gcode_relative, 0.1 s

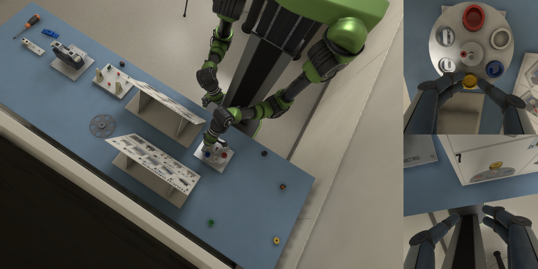R 286 -102 91, 0 0 -100, -9 -100 0, 41, tips 0 -29 146, 12 29 146, -12 29 146. L 477 -4 85, 0 0 -100, 100 -2 0, 22, tips 0 20 145, 12 -19 146, -12 -20 146. Base. Camera 904 68 1328, -34 -10 -93, -54 84 11

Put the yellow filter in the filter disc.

T1 G91 G1 X0.0 Y0.0 Z0.0 A0.0 B0.0 C0.0 S40.9
T2 G91 G1 X0.0 Y0.0 Z0.0 A0.0 B0.0 C0.0 S7.4
T2 M100 (thumb) 0.0 3.8 1.3
T2 M100 (index) 0.0 -2.7 1.0
T2 M100 (middle) 0.0 -2.8 1.0
